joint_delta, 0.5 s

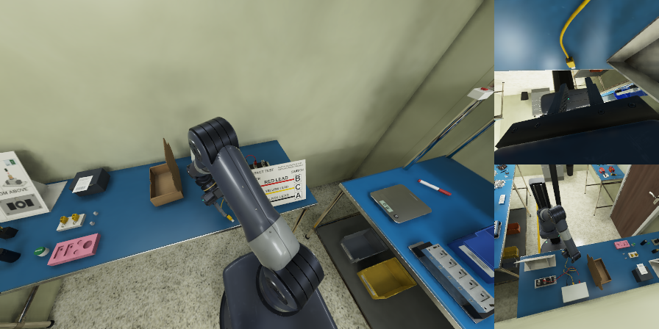R joints -23 58 81 -6 88 -6, 371 109 64, -63 -37 -68, 52 -86 -1, 35. Torso joints 532. Base. Camera 17 131 737, 65 -20 -74, -30 -95 0

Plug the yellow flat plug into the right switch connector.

R497506504499498508497 B500500500
